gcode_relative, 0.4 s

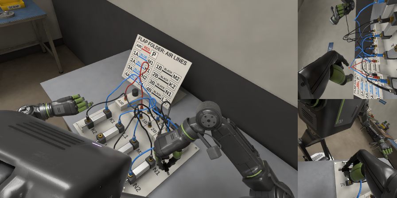R 265 -167 250, -14 -5 -99, -28 96 0, 0, tips 10 35 124, 17 55 126, 6 45 63, -10 42 56, -22 41 51. L 503 199 206, 84 -42 -35, 24 85 -47, 17, tips 15 -24 125, 15 -70 125, 7 -44 74, -10 -40 66, -21 -39 59. Base. Camera -16 -129 826, 70 8 -71, 17 -98 6

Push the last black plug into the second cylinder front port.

T1 G91 G1 X10.6 Y69.8 Z13.1 A2.4 B-8.4 C3.1 S0.0
T2 G91 G1 X0.0 Y0.4 Z-0.1 A0.0 B0.0 C0.0 S17.4
